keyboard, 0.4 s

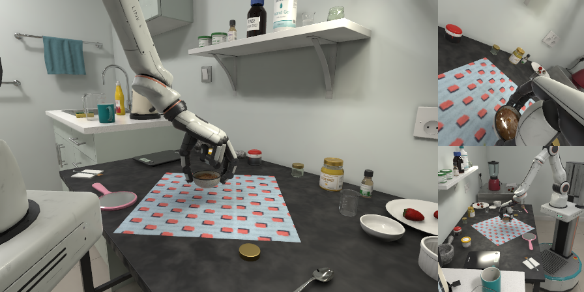R -32 240 666, 0 100 1, 100 0 8, 71, tips 22 17 176, 33 110 178, 9 110 178, -14 61 80, -31 59 72. Camera 320, 0 22 97, 100 0 0

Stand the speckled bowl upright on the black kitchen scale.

> a14 r1 w28 q4 x15
